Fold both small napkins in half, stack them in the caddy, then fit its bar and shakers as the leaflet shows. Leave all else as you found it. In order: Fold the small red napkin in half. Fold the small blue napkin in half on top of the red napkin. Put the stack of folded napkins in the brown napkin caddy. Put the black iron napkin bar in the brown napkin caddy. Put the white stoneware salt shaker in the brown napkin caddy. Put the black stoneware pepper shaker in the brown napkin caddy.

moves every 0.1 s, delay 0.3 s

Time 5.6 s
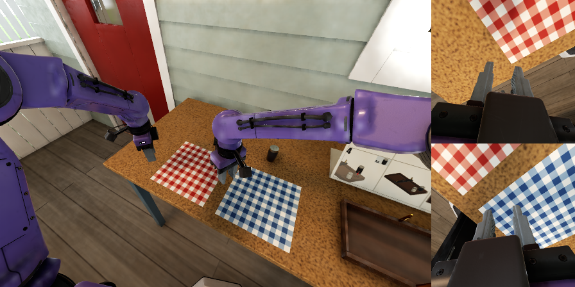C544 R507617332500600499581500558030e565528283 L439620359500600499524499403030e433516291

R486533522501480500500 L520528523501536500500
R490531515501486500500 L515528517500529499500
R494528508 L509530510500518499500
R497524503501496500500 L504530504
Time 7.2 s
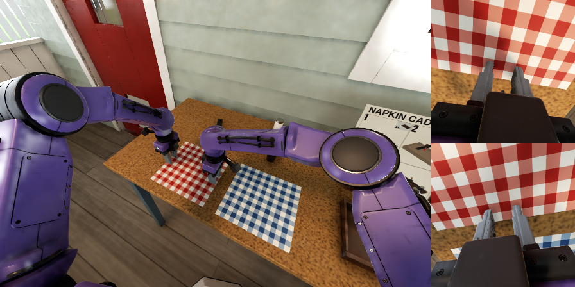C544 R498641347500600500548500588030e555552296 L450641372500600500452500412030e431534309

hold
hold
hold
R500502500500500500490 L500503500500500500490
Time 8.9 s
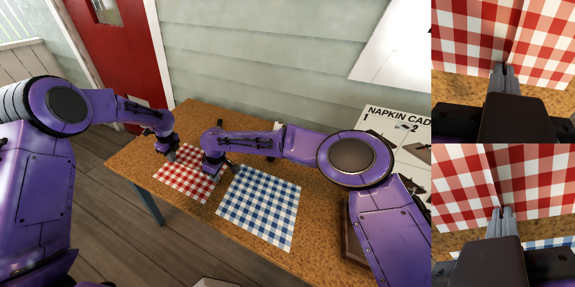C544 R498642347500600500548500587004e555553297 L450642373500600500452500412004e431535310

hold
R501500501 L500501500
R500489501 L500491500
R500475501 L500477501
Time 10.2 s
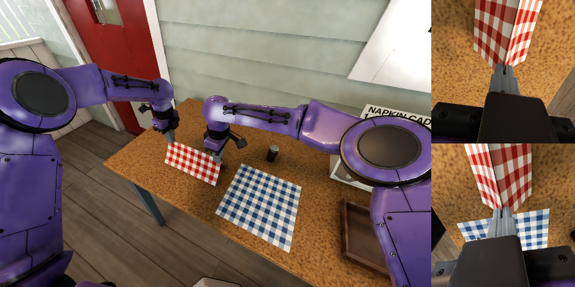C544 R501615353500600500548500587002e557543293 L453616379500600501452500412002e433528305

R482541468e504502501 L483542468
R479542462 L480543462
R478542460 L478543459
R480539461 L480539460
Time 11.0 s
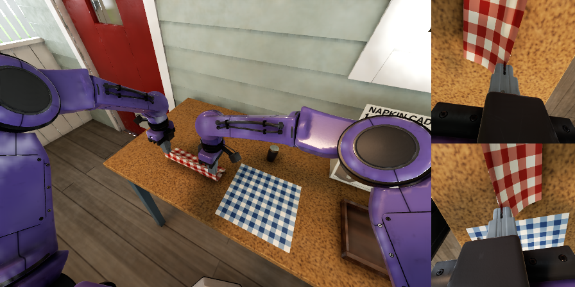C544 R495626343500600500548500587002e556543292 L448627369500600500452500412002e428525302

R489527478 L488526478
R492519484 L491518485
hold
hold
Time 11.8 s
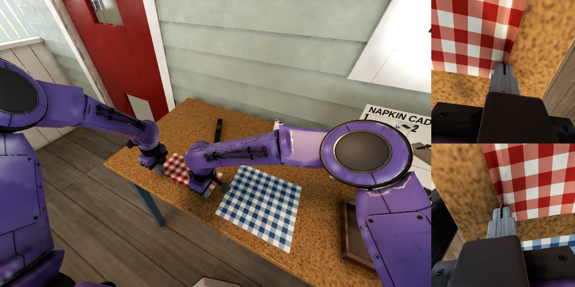C544 R488642330500600500549500587002e551545293 L441642356500600500452500412002e425525301

hold
R500500500500500500514 L501500500500500500515
R500500500500500500508 L501500500500500500508
hold
R500500500500500500497
L500499500500500500497
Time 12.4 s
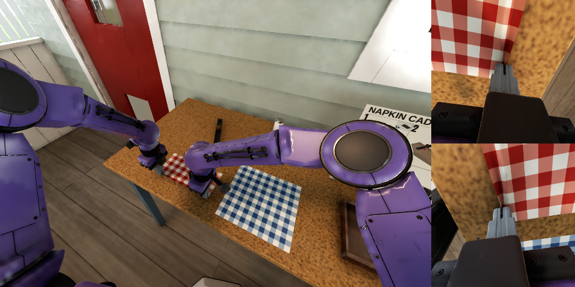C544 R488642330500600500549500587002e551545293 L441642355500600500452500412010e425525301

R500500500500500500506
L500499500500500500507
L500500500
hold
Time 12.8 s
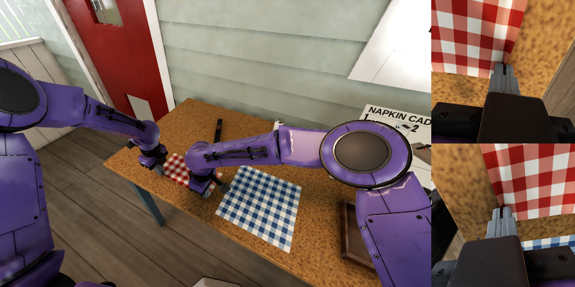C544 R488642330500600500549500587003e551545293 L441642355500600500452500412003e425525301

L500500500500500500497
hold
L500500499500500500506
hold
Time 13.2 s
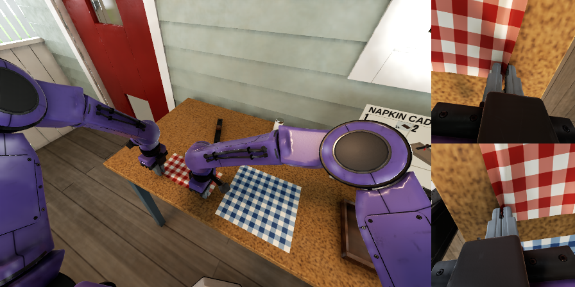C544 R488642330500600500549500587008e551545293 L441642356500600500452500412010e425525301

hold
R500499500
R500492500 L500492500
R501481499500500500522 L500482500500500500521
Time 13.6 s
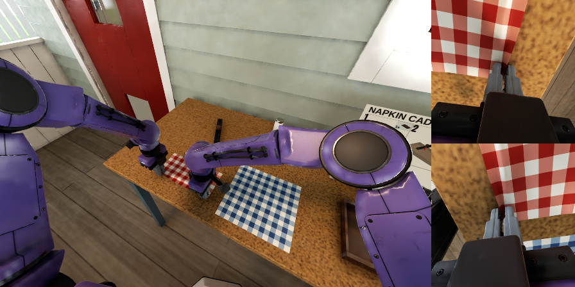C544 R488642330500600500549500587008e551545293 L441642355500600500452500412008e425525301

R513474496 L512474497
R531472491 L530472492
R552480487e548475487 L552480487
R569491484e559479484 L568491483
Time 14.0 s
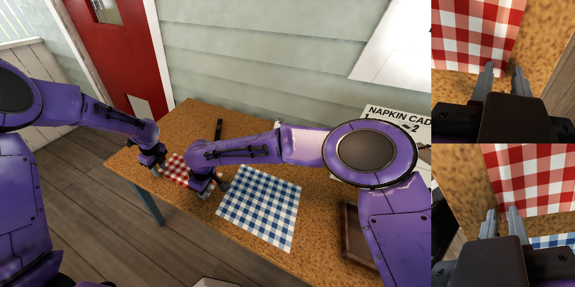C544 R488639329500600500548500587030e552544292 L441639355500600500452500412029e425524300

R579501482e565484482 L577501481
R583507480e567488478 L580506481
R584508479e567491473 L581507479
R584508478e566495469 L582506478
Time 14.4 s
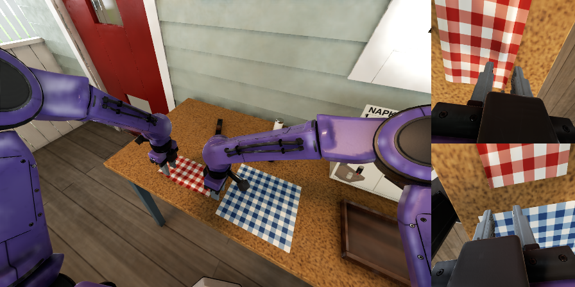C544 R503633326500600500548500587030e563537289 L456633352500600500452500412029e431520296

R585508478e566499464 L584505478
R586507479e565503459 L585505479
R584507480e562507455 L584505481
R580507481e557511452 L581505482e544518498
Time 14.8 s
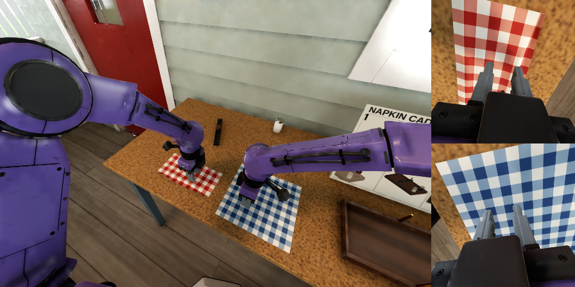C544 R529635320499600500549500587030e584533281 L481635345499600500452500412029e447520296

R564510483 L566508486e531520504
R545513487 L546513491e517520510
R525513493 L525513496e507515511
R511509497 L510510499e501509508
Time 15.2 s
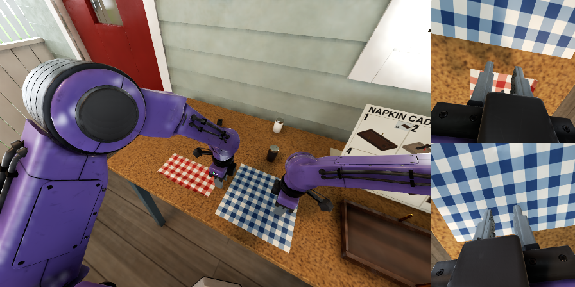C544 R554637313499600500549500587030e604535267 L507637339499600500452500412029e462524295

hold
hold
hold
hold
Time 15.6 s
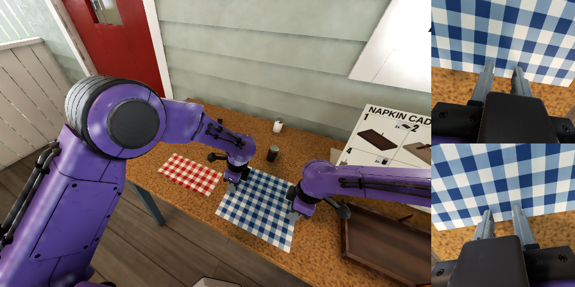C544 R563640311500600500548500587030e611538260 L516640337500600500452499412029e467529297

R500504501 L500503501
R500507501 L499506501e498504505
R500508501 L499508501e496506508
R500506500 L500507501e495505508
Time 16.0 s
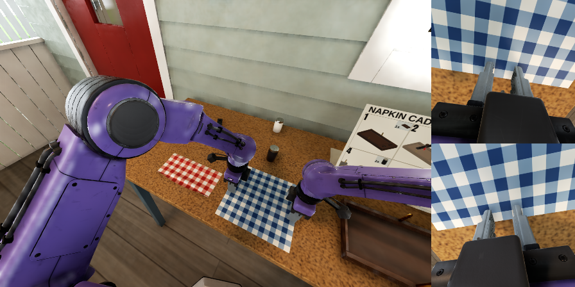C544 R563640311500600500548500587030e611538261 L516640337500600500452500412029e467529298

L500504501e496504505
R500503501500500500490 L500503501500500500490
R500503501500500500490 L500503501500500500490
hold
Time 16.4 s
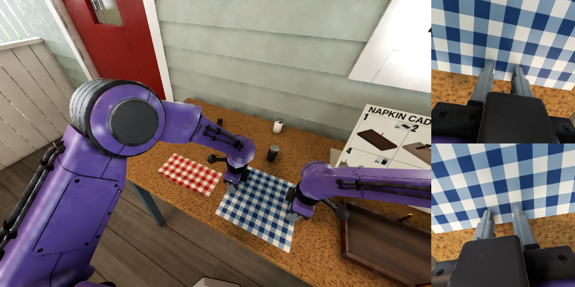C544 R563642311500600500549500587030e611539262 L516642337500600500452500412029e466531300

hold
R500503501500500500491 L500503501500500500493
hold
hold
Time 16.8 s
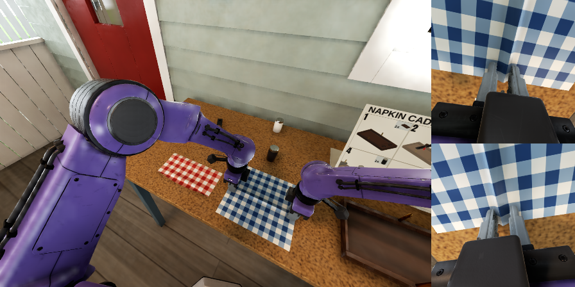C544 R563642311500600500549500587021e611539262 L516642338500600500452500412020e466531300

hold
R501503501500500500494 L500503501500500500493
hold
hold
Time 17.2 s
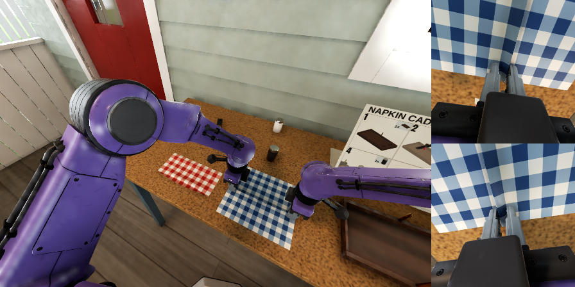C544 R563642311500600500549500587013e611538262 L516642338500600500452500412014e466531300

L500503500500500500495
hold
hold
hold
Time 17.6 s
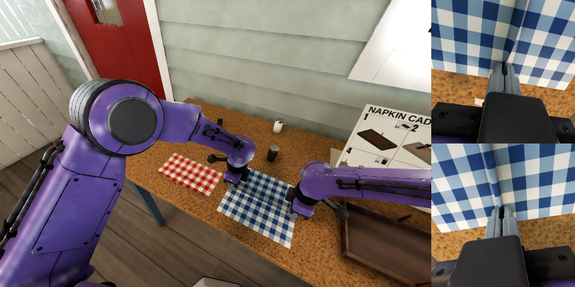C544 R563642311500600500549500587006e611538262 L516642338500600500452500412002e466531300

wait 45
R501500501 L500501501
R501490501 L500490501
R501475501500500500495 L500475501
R500454500 L499454500
R498437499e503480471 L498438499
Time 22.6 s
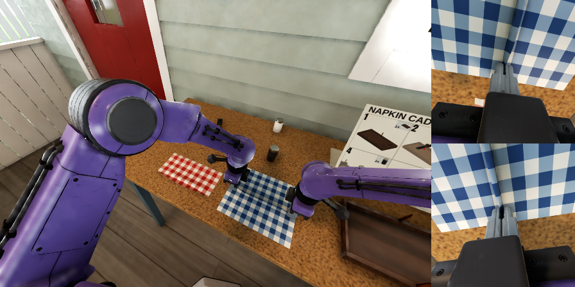C544 R563642311500600500549500587005e611538262 L516642337500600500452501412002e466531300

R499427498e502479467 L498428498
R498424500e499480470 L498425499
R494426507e491478479 L493427504
R484432515e481477495 L484433512
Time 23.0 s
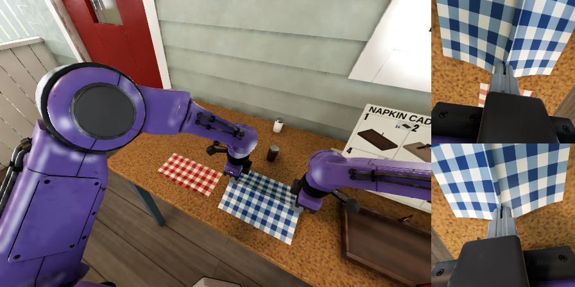C544 R563628311500600500549500587002e612534256 L515629337501600501452501412002e462525296

R469449528 L468451524
R454469538 L454471537
R444488546 L445490546
R440499550 L441500551
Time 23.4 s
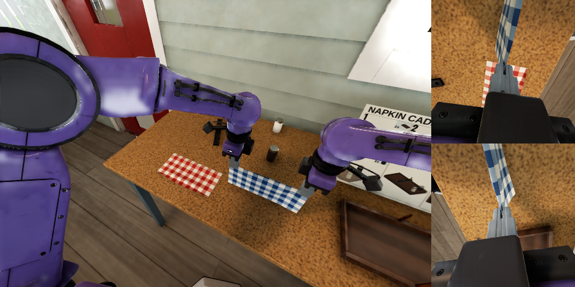C544 R561606313500600500549500587002e610528248 L513606339501600501452501412002e454517291

R439504551e447503554 L441505551
R440504550e446510552 L441505550
R439505550e445516549 L441505550
R439506551e442520546 L440504550
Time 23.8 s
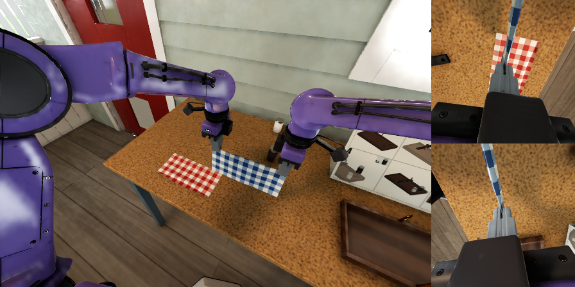C544 R545601327501600499549500587002e596522261 L497602353501600500452500412002e445517293

R438505550e439525543 L440503551
R438505549 L440504550
R439507544 L440507547
R442513537 L443512539
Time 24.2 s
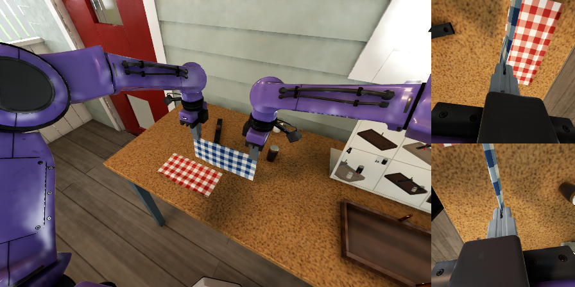C544 R527602343501600499549501587002e579526277 L479603369501600500452500412002e437523300

R452526518 L453524520
R464537497 L465536498
R473543477 L475543478
R477544466e498499500 L479543466
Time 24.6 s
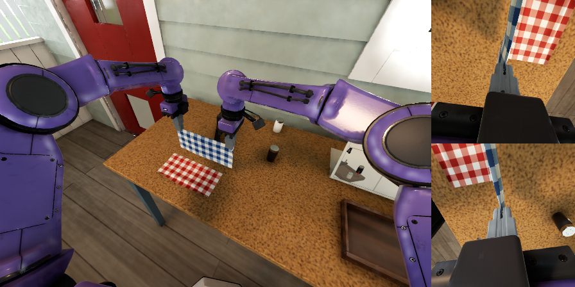C544 R509604356500600499549501587002e559535288 L461605383501600500452500412002e431531307

R477543460 L479541460
R476543459 L478541459
R478541461 L479539461
R482538465 L482537463
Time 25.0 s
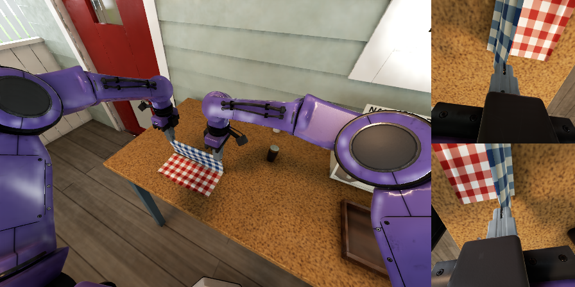C544 R500617351500600500549500587002e553539290 L452618378500600501452501412002e424532306

R485535469 L484533467
R487533471 L486531470
R488530474 L487529474
R489526477 L489527478
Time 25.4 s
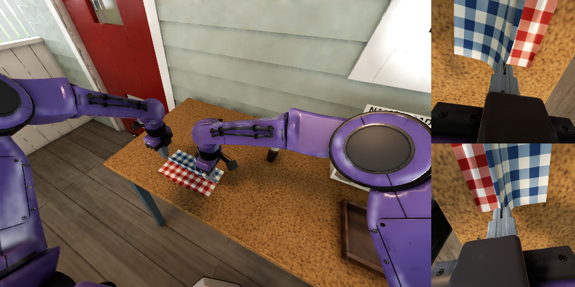C544 R493630339500600500549500587002e551539290 L445631366500600500452501412002e417529302

R493518484 L492519484
hold
hold
hold
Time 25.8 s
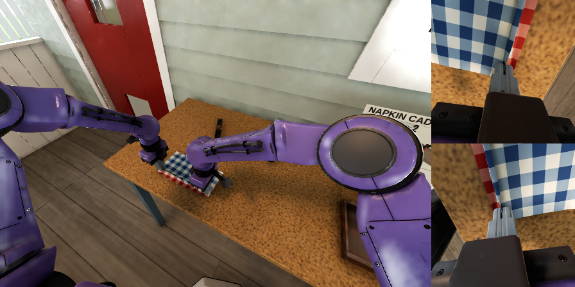C544 R489639331500600500549500587002e547539290 L441640358500600500452501412002e414529301

R500500500
hold
R499500500500500500515 L500500500500500500514
R500500500500500500508 L500500500500500500508
hold
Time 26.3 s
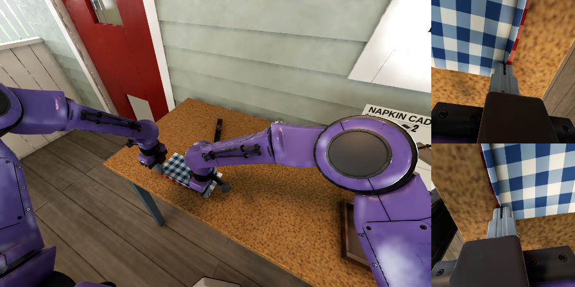C544 R488641330500600500549500587002e546540290 L440641356500600500452500412002e413529301

hold
hold
hold
R500495500500500500527 L500496499500500500527
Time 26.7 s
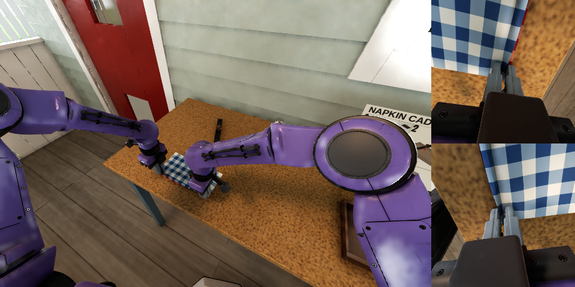C544 R488641330500600500549500587010e546540290 L440641356500600500452500412009e413529301

R499486499 L500488498
R498479496e505491496 L498481495
R495477491 L496477491
R495481489 L495481490
L496487493
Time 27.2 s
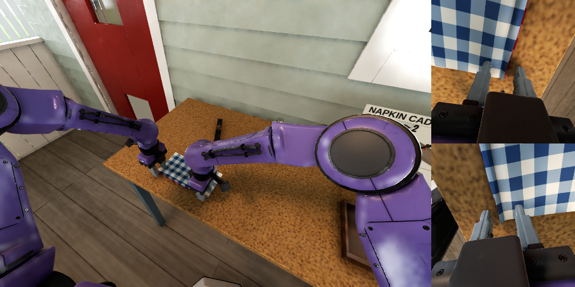C544 R488639330500600500549500587037e546539289 L440640356500600500452500412036e413529300

hold
hold
hold
hold
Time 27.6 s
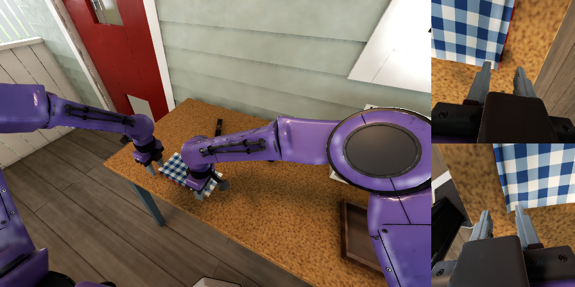C544 R487633327500600500549500587037e547536288 L439634354501600500452501412036e411525296

R500508499 L500509499
R499518500 L500518499
R499526500 L500527499
R500527501 L499528500
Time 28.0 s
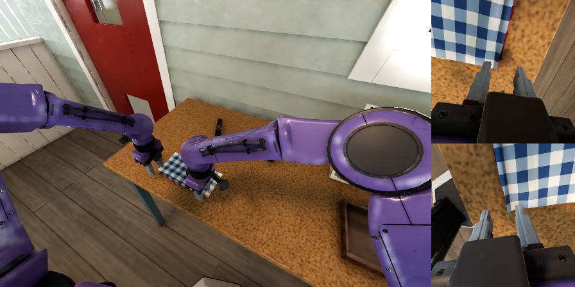C544 R487633327500600500549500587037e547535287 L439634354500600500452500412036e411525295

R500519500 L500521500
R501511500
R501504501 L501504501
R502502503500500500490 L502504503500500500491
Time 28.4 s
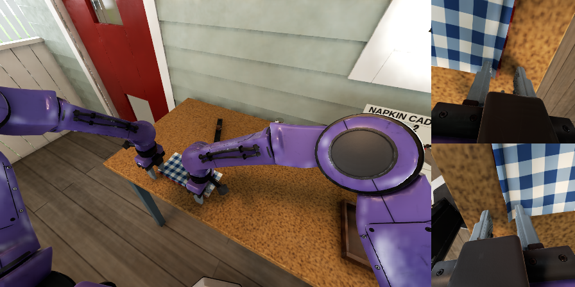C544 R487641327500600500549500587037e545538289 L439641353500600500452500412036e412528298

R502502505 L503504505
R503502506499500500483 L504504507499500500484
R503502507 L504504506
R503502507499500500491 L504504506499500500492
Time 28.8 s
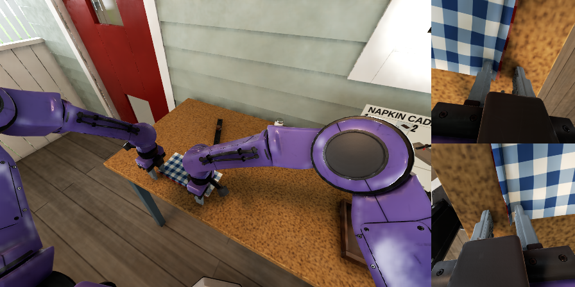C544 R487642328500600501549499587027e545540290 L439642355501600501452501412027e412529300

R504502508 L504504507
R504502508 L504503507
hold
hold
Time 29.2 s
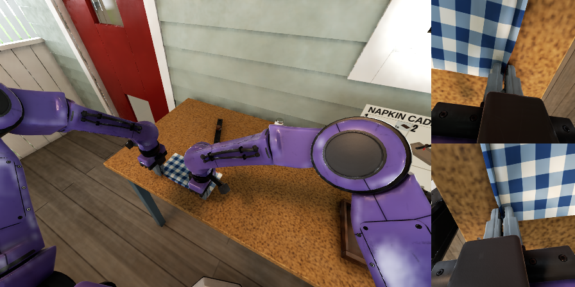C544 R488642330500600500548500587008e545541291 L440642356500600501452501412008e413530302

hold
R501502502500500500495 L501503502500500500492
hold
hold
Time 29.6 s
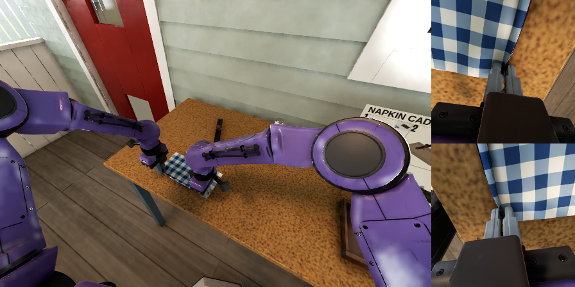C544 R488642331500600500548500587007e546541291 L441642358500600500452501413008e414530302

hold
R501500502 L500501501
R502491504 L502492504
R504478508 L504479507
R506459514 L506459512
R508443517e514483493 L507443515
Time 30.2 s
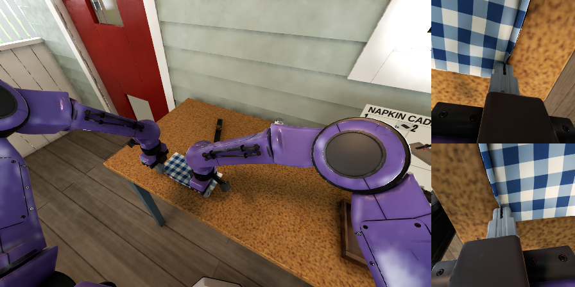C544 R488642331500600500548500588002e546541291 L441642358500600501451501413002e414530302

R509433520e515482492 L509433519
R510430521e513483491 L510430521
R511428522e510484490 L509430521
R511428520e507485490 L509429519499500500500
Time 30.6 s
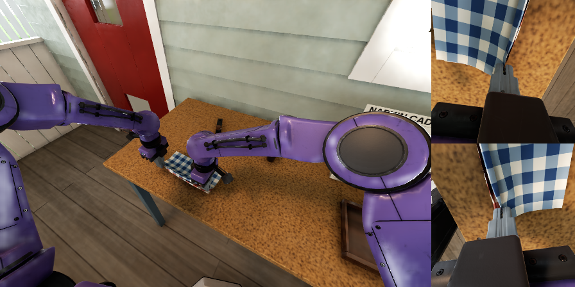C544 R490632334500600500548500587002e549537288 L443633360500600501452501412002e414527299

R510428516e504486490 L508428515
R508430511e501486490 L509429511
R506439507e499489491 L507439508
R504451504 L505451506
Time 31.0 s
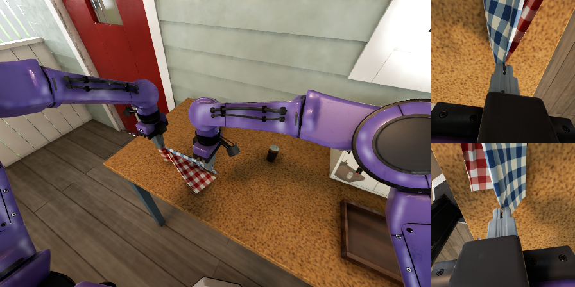C544 R493610341500600500549500587002e552532285 L445611367500600501452501412002e416523295

R502469502 L502470503
hold
hold
hold
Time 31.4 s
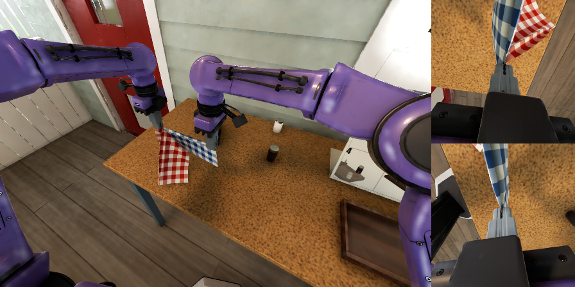C544 R495590344499600500548500588002e553528283 L448591370500600500451500413002e419519293

hold
hold
hold
hold
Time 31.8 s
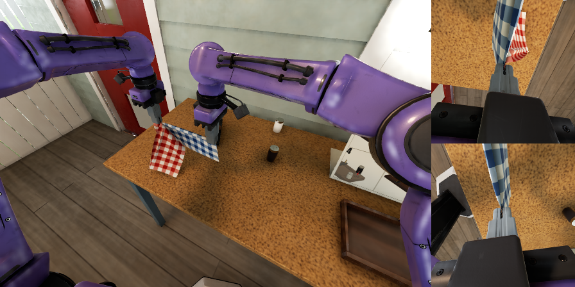C544 R496586344500600500548500587002e552527282 L448587370500600500452500413002e420519292

hold
hold
hold
hold
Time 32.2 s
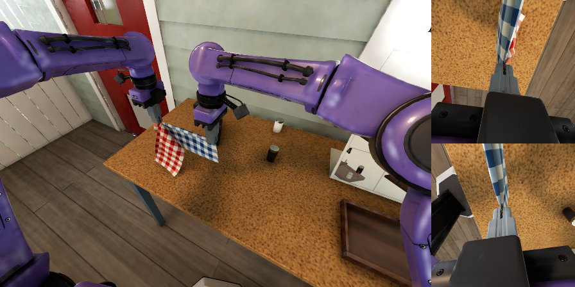C544 R496586344500600500548500587002e552527282 L448587370500600500452500413002e420519292

hold
hold
hold
hold
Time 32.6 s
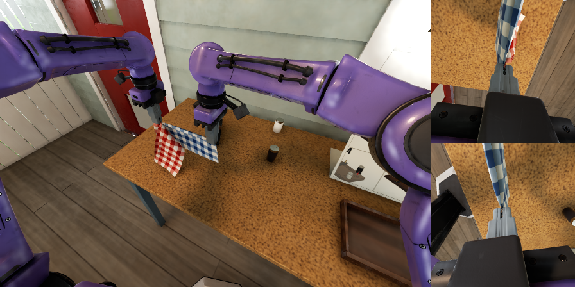C544 R496586344500600500548500587002e552527282 L448587370500600500452500413002e420519292

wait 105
R500504501502500502500 L501497500502500503500
R499509501503500506500 L501493500503500506500
R499514501506500510500 L502489500506500511500
R499517501507500514500 L503486499507500514500
R499518501509500516500 L503486498508500516500
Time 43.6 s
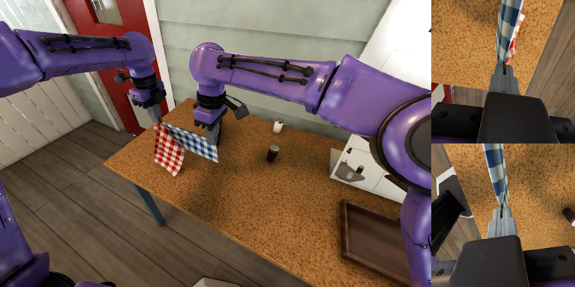C544 R496587344499600500548500588002e553527282 L448587370499600501452500413002e420519292

R498519502509500517500 L503485498509500517500
R496519502509500517500 L503485498509500517500
R495519502509500517500 L504485498509500517500
R495520502509500517500 L505485497509500517500e525490487
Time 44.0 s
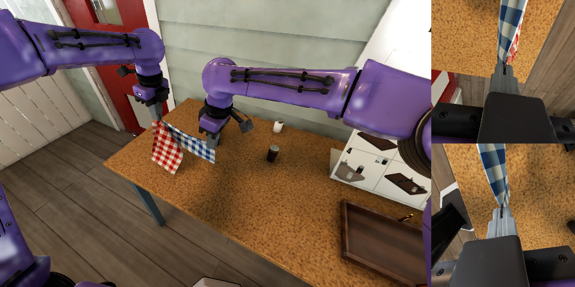C544 R495592345485599508549500587002e560526281 L449583370485599508451500413002e425515289

R494519503509500517500 L506485497509500517500
R494519503509500518500 L507485497509500517500
R493518503509500518500 L507485497509500517500
R492517504509500517500e525515504 L508486496509500517500
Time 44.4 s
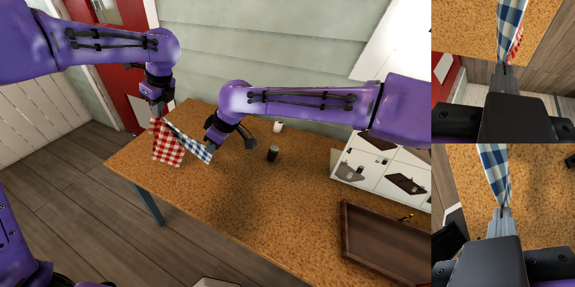C544 R494598346468593518549500587002e570527280 L450578370468593518451500413002e433511285

R492516504509500517500 L509487494509500517500
R490515505509500517500 L510487494509500517500
R490515505510500517500 L511487494509500517500
R489514505510500518500 L512487494509500517500e528501489
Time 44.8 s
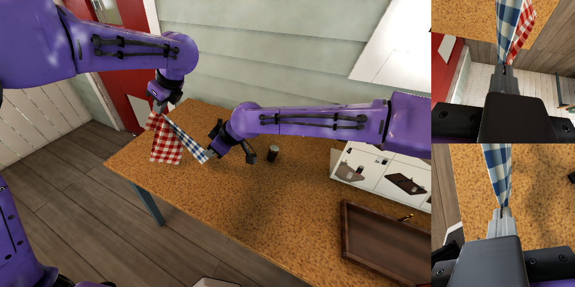C544 R491604347452583526548500587002e578530281 L452574369451583527451500413002e442509281

R490513505509500518500 L512488493509500517500e522502492
R490512505509500518500 L513489493509500517500e518503495
R490511506509501517500 L513489493509500517500e517504497
R489510506509500517500 L514490493509500517500e517504499
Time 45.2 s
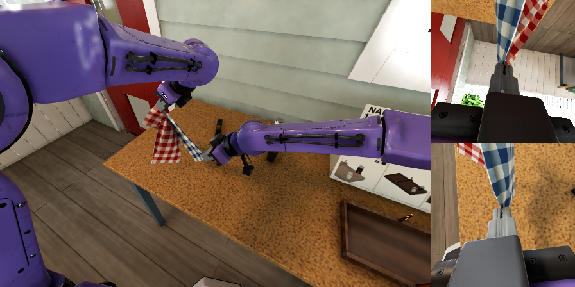C544 R488609349437570534548500588002e583535283 L455570367437570535451500413002e452509276

R489509506509500516500 L515491492509500517500e516505500
R490507505508500514500 L513492493508500515500e514505501
R492505505506501512500 L511494494506500512500e512504501
R495502503504501508500 L507496497504500507500e507503501
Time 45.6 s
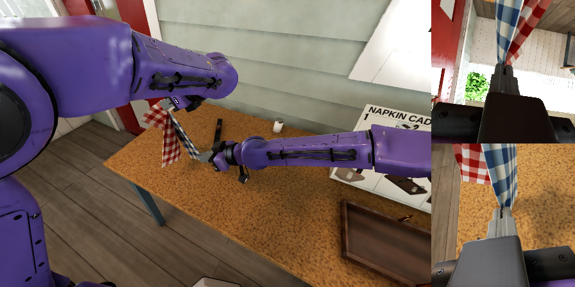C544 R485612350426554540548501588002e586542286 L459566364426554541451500413002e457510274

L503498498
R499500500
hold
hold
